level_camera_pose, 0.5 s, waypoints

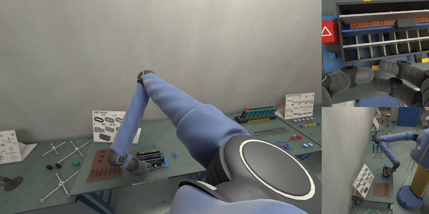R -129 828 359, 11 94 31, 99 -11 -3, 2, tips 0 -15 159, 15 14 161, -15 6 158. Base. Camera 875, 0 59 80, 100 0 0
R468707340511594531599489497002t500500500i500500500m500500500 B500500500

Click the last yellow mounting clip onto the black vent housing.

R468710340511594532599490497000t500507497i500490494m500499500
